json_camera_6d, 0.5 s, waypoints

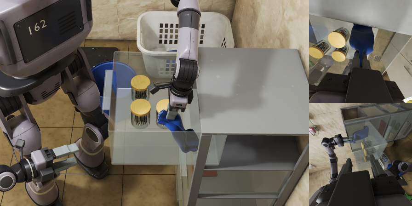R -248 158 1252, 83 -24 50, -21 70 68, 56. L 54 35 1359, -19 62 76, 1 78 -63, 11. Camera 1258, 3 -64 -77
{"right": {"position": [-0.248, 0.158, 1.252], "rotation": [0.517, 0.672, -0.531, -0.212, 0.701, 0.681], "gripper": 0.056}, "left": {"position": [0.054, 0.035, 1.359], "rotation": [0.982, 0.115, 0.151, 0.005, 0.777, -0.629], "gripper": 0.011}}

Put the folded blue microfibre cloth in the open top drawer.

{"right": {"position": [-0.248, 0.158, 1.252], "rotation": [0.517, 0.672, -0.531, -0.211, 0.701, 0.681], "gripper": 0.056}, "left": {"position": [-0.055, 0.104, 1.436], "rotation": [0.874, 0.298, 0.385, 0.014, 0.775, -0.632], "gripper": 0.005}}
